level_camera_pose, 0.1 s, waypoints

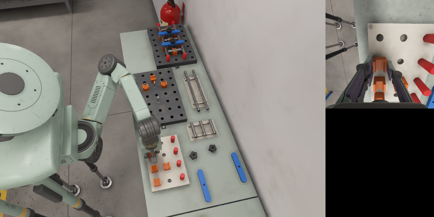R -51 958 379, 0 100 0, 98 0 21, 29. Base. Camera 1006, 0 84 55, 100 0 0
R487740345500600500598500521029 B500500500

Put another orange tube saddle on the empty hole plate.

R487733345500600499598500521001
